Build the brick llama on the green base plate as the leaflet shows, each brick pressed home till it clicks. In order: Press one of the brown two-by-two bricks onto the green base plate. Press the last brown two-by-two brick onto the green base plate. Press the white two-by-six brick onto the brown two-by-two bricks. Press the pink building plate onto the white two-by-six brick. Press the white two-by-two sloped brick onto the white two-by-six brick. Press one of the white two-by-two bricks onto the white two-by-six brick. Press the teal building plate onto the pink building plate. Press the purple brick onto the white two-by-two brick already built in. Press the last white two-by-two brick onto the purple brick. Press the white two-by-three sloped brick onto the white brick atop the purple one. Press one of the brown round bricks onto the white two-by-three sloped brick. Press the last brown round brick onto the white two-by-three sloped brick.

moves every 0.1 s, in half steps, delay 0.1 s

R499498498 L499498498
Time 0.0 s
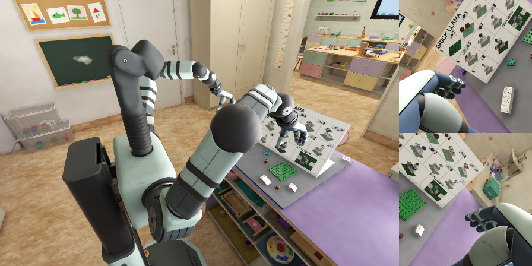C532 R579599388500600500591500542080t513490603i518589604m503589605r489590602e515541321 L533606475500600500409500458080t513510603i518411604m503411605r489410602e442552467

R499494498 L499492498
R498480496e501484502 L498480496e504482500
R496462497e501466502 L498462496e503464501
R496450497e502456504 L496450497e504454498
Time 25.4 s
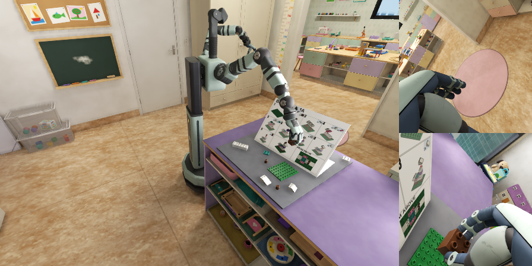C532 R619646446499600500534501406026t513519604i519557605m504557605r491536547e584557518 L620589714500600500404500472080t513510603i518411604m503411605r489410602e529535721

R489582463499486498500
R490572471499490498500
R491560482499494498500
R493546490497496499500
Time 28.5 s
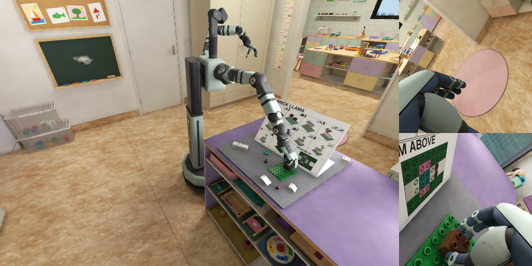C532 R616674438501600501544500410026t512519604i519557605m504557605r491536547e579579507 L620589715500600500404500472080t513510603i518411604m503411605r489410602e529535722

R499506503
R498510501
R498516501
R496518502502500499500m501489496
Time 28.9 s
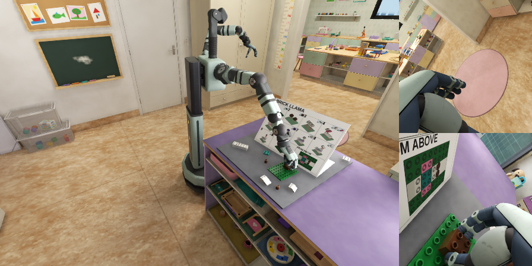C532 R617675438501600500544500410026t512519604i519557605m504557605r491536547e579581507 L620589715500600500404500472080t513510603i518411604m503411605r489410602e529535721

R496520502
R496520502
R496520502
R497516504
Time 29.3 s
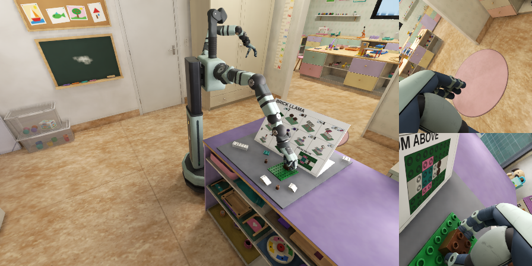C532 R617675438502600500544499410026t512518604i519557605m506557604r491536547e579582506 L619589715500600500404500472080t513510603i518411604m503411605r489410602e529535721

R498510501
R498504501
R496498502
hold
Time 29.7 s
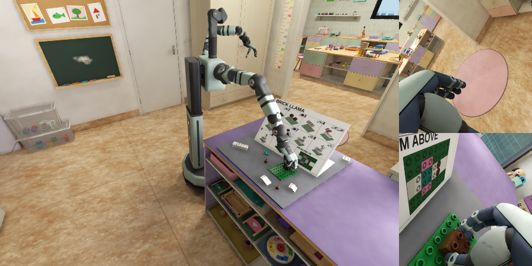C532 R617675438501600501544500410026t512518604i519557605m506557604r491536547e579581507 L620590715500600500404500472080t513510603i518411604m503411605r489410602e529535721

hold
hold
Rt503526492m499488496
Rt502520495i499491498m499491497
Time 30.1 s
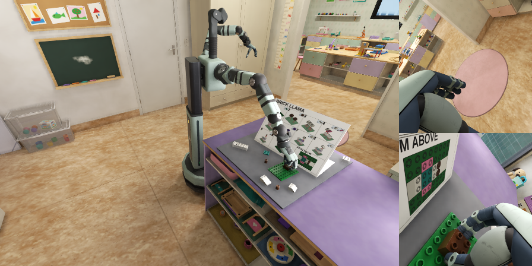C532 R617675438502600501544500410026t512518604i519557605m506557605r491536547e579581507 L620589715500600500404500472080t513510603i518411604m503411605r489410602e529535721

R496498502t501507499i500497499m500497499
Rt500499500i500501500m501500500
R498496501m500501500
R498494501i500501500m500501500
R498490501t499500500m500501500
R498486501t500498500i500503500m500503500
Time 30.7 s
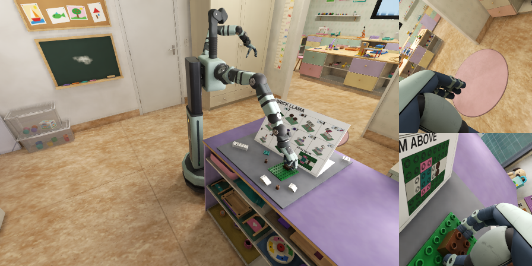C532 R617675438501600501544501410030t512516604i520559605m506559605r491536547e579580507 L620589715500600500404500472080t513510603i518411604m503411605r489410602e529535721

R499478503t500494500i500507500m500506500r500499502
R497470504t500492500i500510500m500509500r500498505
R497454504t500494500m499508500r500498506
R498442505r500499505
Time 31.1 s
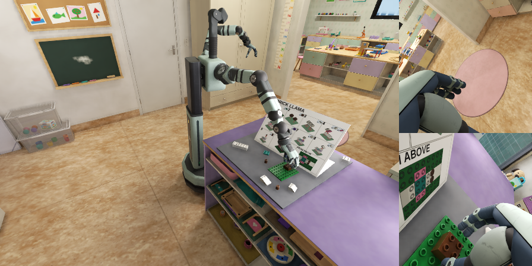C532 R617670438501600501544500410044t512510605i520567605m506566605r491535550e580577508 L620589715500600500404500472080t513510603i518411604m503411605r489410602e529535722

R504426507500504500500r500499504
R507412510500506500500t501500500
R511402517500508500500
R514400524500512500500
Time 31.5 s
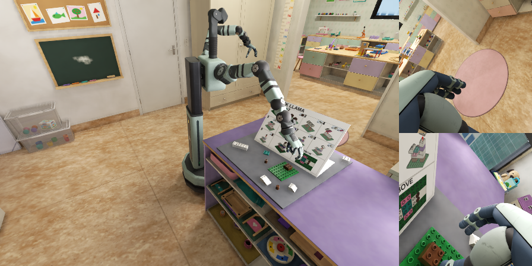C532 R619651440502600501541500409048t513508605i520569605m505570605r491533555e583561515 L620589715500600500404500472080t513510603i518411604m503411605r489410602e529535722

R519398531500514500500
R526402539501516502500
R530406548501520502500
R534410555501522502500
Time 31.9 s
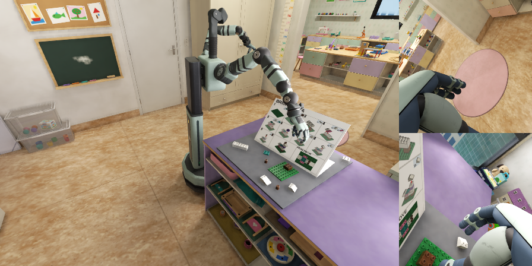C532 R623632447502600501531500405048t513508605i520569605m505570605r491533555e584550523 L620589715500600500404500472080t513510603i518411604m503411605r489410602e529535721

R534414559500522500500
R534416561500522500500
R538420564500524500500
R539430566501524502500
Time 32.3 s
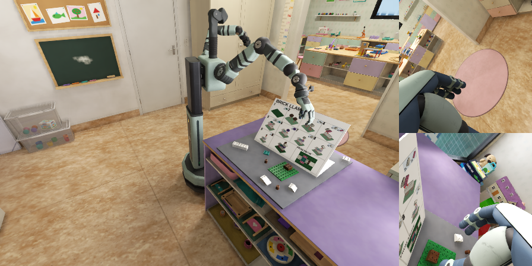C532 R631614459502600501515500401048t513508605i520569605m505570605r491533555e587540538 L620589715500600500404500472080t513510603i518411604m503411605r489410602e529535721

R545438574501524502500
R549446581501524502500
R550458589501524502500
R551470591500524500500
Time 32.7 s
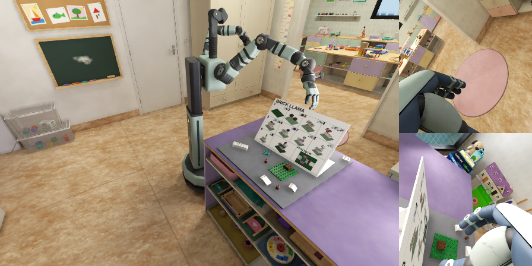C532 R643600478501600501494501400048t513508605i520569605m505570605r491533555e593537555 L620589715500600500404500472080t513510603i518411604m503411605r489410602e529535721

R553492590500524500500
R551514586501522502500
R544538581501520502500
R535558576500518500500
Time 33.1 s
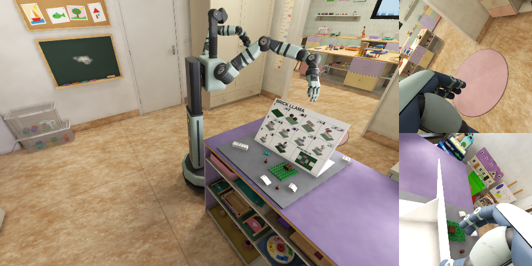C532 R653601495500600501479501402048t513508605i520569605m505570605r491533555e598541563 L620589715500600500404500472080t513510603i518411604m503411605r489410602e529535721

R522574572500518500500
R511582568500516500500
R501586562500514500500
R497588557500512500500
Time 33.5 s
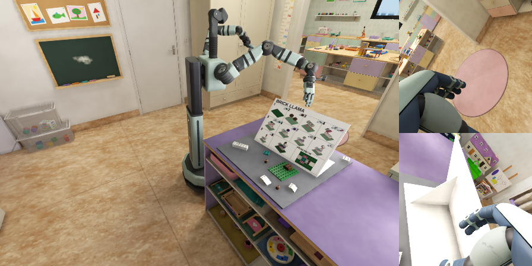C532 R658618510500600500467500406048t513508605i520569605m505570605r491533555e604548569 L620589715500600500404500472080t513510603i518411604m503411605r489410602e529535721

R491590549500512500500
R485594547500512500500
R484594541500510500500
R487594533500508500500
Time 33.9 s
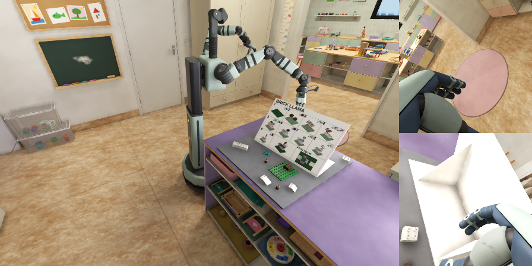C532 R657638521500600500458500409048t513508605i520569605m505570605r491533555e609555573 L620589715500600500404500472080t513510603i518411604m503411605r489410602e529535722

R489590523501508502500
R493586517
R495576512502502499500
R497560508501502497500
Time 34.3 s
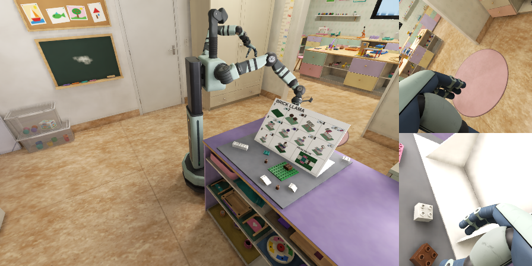C532 R655660526499600500454500411048t513508605i520569605m505570605r491533555e614569572 L620589715500600500404500472080t513510603i518411604m503411605r489410602e529535722

R498542505
R498530501500500500500
R498514501
hold
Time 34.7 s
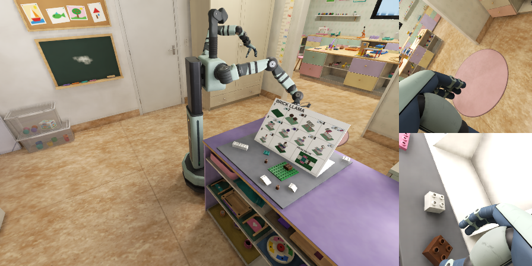C532 R655667527500600500453500411048t513508605i520569605m505570605r491533555e615574572 L620589715500600500404500472080t513510603i518411604m503411605r489410602e529535722

hold
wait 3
R496500497
hold
hold
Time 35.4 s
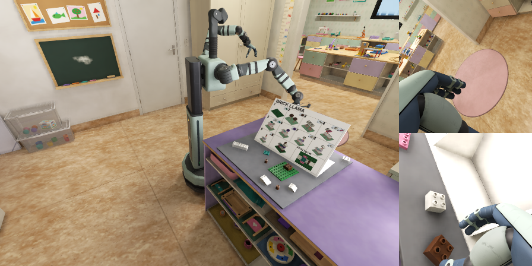C532 R655667527500600500454500411048t513508605i520569605m505570605r491533555e615574572 L620589715500600500404500472080t513510603i518411604m503411605r489410602e529535722

hold
R498506501
R498514501
R498520501
R499520503
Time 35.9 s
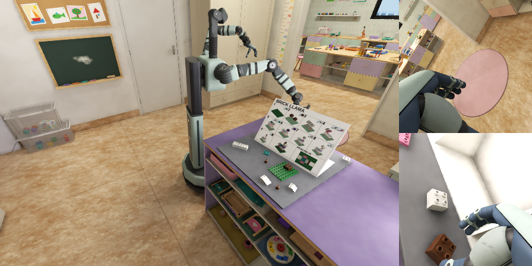C532 R655669527500600500454500411048t513508605i520569605m505570605r491533555e616575572 L620589715500600500404500472080t513510603i518411604m503411605r489410602e529535722

R498522501
R498522501
R498522501
R500516500
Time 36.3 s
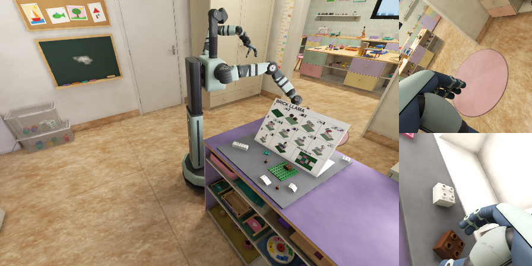C532 R655674527500600500454500411048t513508605i520569605m505570605r491533555e616579571 L620589715500600500404500472080t513510603i518411604m503411605r489410602e529535722

R498510501
R498504501
hold
hold
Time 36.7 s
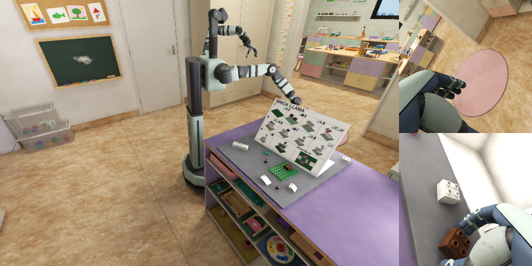C532 R655677527500600500454500411048t513508605i520569605m505570605r491533555e617582571 L620589715500600500404500472080t513510603i518411604m503411605r489410602e529535722

hold
Rt500504500i500497500m500497500
Rt500505500i500495500m500495500
Rt500505500i500495500
Rt500504500i500495500m500495500
Rt500504500i500495500m500495500
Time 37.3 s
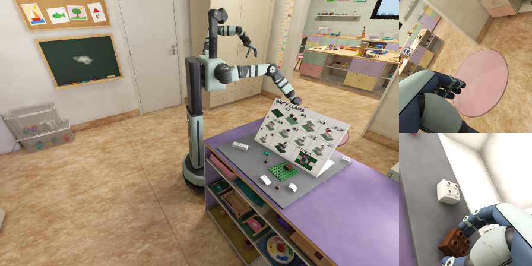C532 R655677527500600500454500411039t513513605i520565605m505565605r491533555e617582571 L620589715500600500404500472080t513510603i518411604m503411605r489410602e529535722

Rt500504500i500495500m500495500
Rt500504500i500495500m500495500
Rt500504500i500495500m500495500
Rt499500500i500495500m500495500
